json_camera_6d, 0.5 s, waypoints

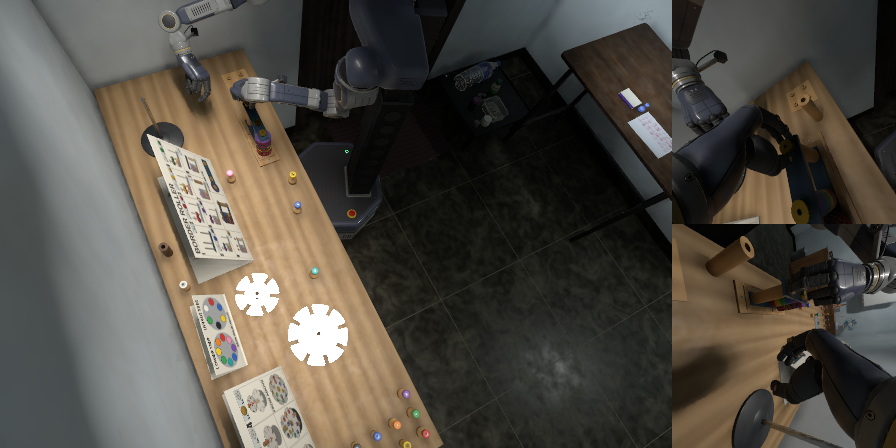R -495 -458 1457, -34 71 62, 89 46 -5, 32, tips 15 23 124, 24 70 125, 6 71 126, -10 40 66, -22 39 60. L -309 -432 1468, -13 34 93, 55 81 -22, 17, tips 15 -32 124, 24 -62 125, 6 -64 126, -10 -43 56, -22 -42 51. Base. Camera 1393, 13 -35 -93
{"right": {"position": [-0.495, -0.458, 1.457], "rotation": [0.320, -0.533, 0.784, 0.886, 0.461, -0.048], "gripper": 0.032, "thumb": [0.015, 0.023, 0.124], "index": [0.024, 0.070, 0.125], "middle": [0.006, 0.071, 0.126], "ring": [-0.010, 0.040, 0.066], "little": [-0.022, 0.039, 0.060]}, "left": {"position": [-0.309, -0.432, 1.468], "rotation": [0.828, -0.481, 0.289, 0.547, 0.807, -0.224], "gripper": 0.017, "thumb": [0.015, -0.032, 0.124], "index": [0.024, -0.062, 0.125], "middle": [0.006, -0.064, 0.126], "ring": [-0.010, -0.043, 0.056], "little": [-0.022, -0.042, 0.051]}, "base": [0.000, 0.000, 0.000]}

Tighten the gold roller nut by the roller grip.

{"right": {"position": [-0.495, -0.457, 1.457], "rotation": [0.320, -0.533, 0.783, 0.886, 0.461, -0.048], "gripper": 0.032, "thumb": [0.016, 0.024, 0.124], "index": [0.024, 0.070, 0.125], "middle": [0.006, 0.071, 0.126], "ring": [-0.010, 0.040, 0.066], "little": [-0.021, 0.039, 0.060]}, "left": {"position": [-0.309, -0.434, 1.461], "rotation": [0.526, -0.772, 0.356, 0.841, 0.535, -0.084], "gripper": 0.027, "thumb": [0.015, -0.026, 0.124], "index": [0.023, -0.068, 0.125], "middle": [0.006, -0.069, 0.125], "ring": [-0.011, -0.042, 0.056], "little": [-0.021, -0.042, 0.051]}, "base": [0.000, 0.000, 0.000]}
